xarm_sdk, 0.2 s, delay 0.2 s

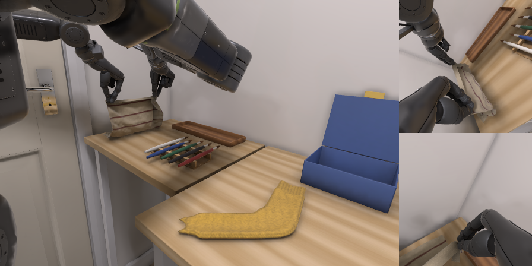R 647 -315 157, 24 17 -96, 87 -47 14, 0, tips 15 39 126, 23 49 125, 8 49 127, -10 43 56, -22 42 51. L 541 -161 152, 23 19 -96, -57 82 3, 0, tips 16 -44 124, 24 -50 125, 7 -48 126, -10 -43 56, -22 -42 51. Base. Camera -242 -285 273, 93 -22 -30, -22 -97 3
right.set_servo_cartesian([647.1, -315.3, 156.9, 171.9, -15.1, 63.8])
right.set_gripper_position(0)
right.move_thumb(15.5, 39.1, 126.1)
right.move_index(23.4, 49.1, 125.2)
right.move_middle(8.1, 48.7, 126.6)
right.move_ring(-10.2, 43.1, 55.9)
right.move_little(-22.0, 41.7, 50.8)
left.set_servo_cartesian([540.8, -161.3, 152.4, 178.5, 16.9, -145.7])
left.set_gripper_position(0)
left.move_thumb(16.3, -44.0, 124.3)
left.move_index(24.4, -49.9, 125.4)
left.move_middle(6.8, -47.8, 126.0)
left.move_ring(-9.9, -43.1, 55.7)
left.move_little(-21.7, -41.7, 50.8)
base.move(0.0, 0.0, 0.0)

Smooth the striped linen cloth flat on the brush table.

right.set_servo_cartesian([607.2, -345.6, 105.8, 173.5, -7.1, 77.4])
right.move_thumb(16.6, 60.6, 118.5)
right.move_index(20.7, 39.9, 121.3)
right.move_middle(5.6, 39.5, 121.1)
right.move_ring(-10.7, 43.5, 55.4)
right.move_little(-21.5, 41.4, 51.0)
left.set_servo_cartesian([499.8, -187.8, 101.4, 178.4, 9.7, -145.5])
left.move_thumb(16.2, -58.9, 118.6)
left.move_index(22.1, -43.2, 122.7)
left.move_middle(4.7, -39.2, 120.9)
left.move_ring(-10.0, -43.4, 55.6)
left.move_little(-21.3, -41.4, 51.0)
base.move(0.1, 0.0, 0.0)
